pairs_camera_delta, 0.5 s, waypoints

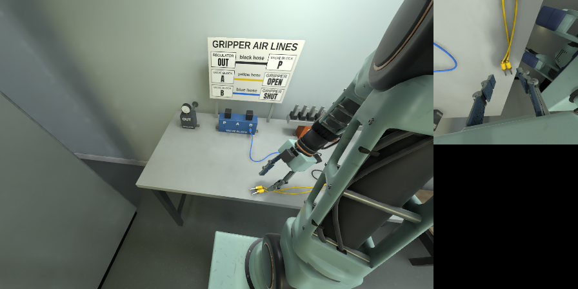R 208 140 581, -40 68 61, 27 73 -63, 60. Base. Camera 607, 0 -67 -74

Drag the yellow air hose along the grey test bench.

position x=+23 y=+21 z=+11 rotation rx=-0.1 ry=+10.3 rz=+9.4 grip=-33
